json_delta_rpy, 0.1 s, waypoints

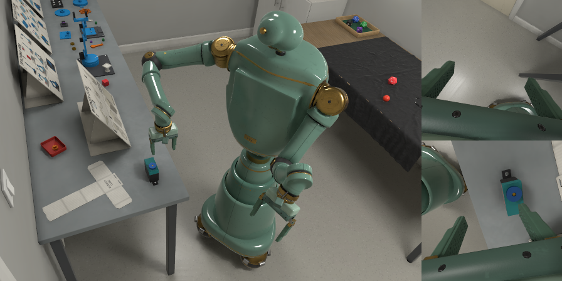R 399 -273 175, 0 0 -100, 86 -51 0, 80. L 504 272 263, 46 -12 -88, -25 -97 0, 110. Base. Camera 1190 431 1280, -61 -37 -70, -58 81 9

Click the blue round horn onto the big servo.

{"done": true}
